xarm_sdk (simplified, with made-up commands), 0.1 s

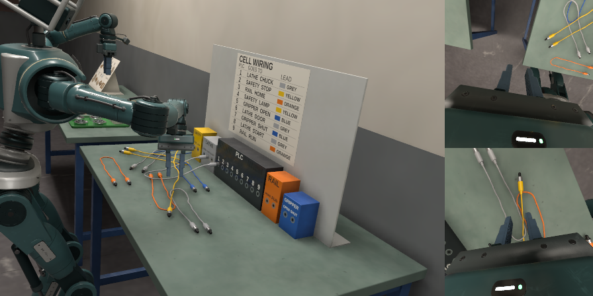R 391 -304 99, -10 -34 -94, -96 29 -1, 28. L 328 360 314, 0 0 -100, 0 -100 0, 28. Base. Camera -97 -1420 572, 48 83 -29, 88 -47 11
right.set_servo_cartesian([390.8, -304.1, 99.1, -179.5, -20.5, -107.1])
right.set_gripper_position(219)
left.set_servo_cartesian([328.0, 359.7, 314.0, 179.8, -0.1, -0.1])
left.set_gripper_position(215)
base.move(0.0, 0.0, 0.0)

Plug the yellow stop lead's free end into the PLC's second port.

right.set_servo_cartesian([374.2, -334.9, 80.1, -179.6, -19.8, -117.1])
left.set_servo_cartesian([327.9, 359.8, 314.2, 179.9, -0.1, -0.1])
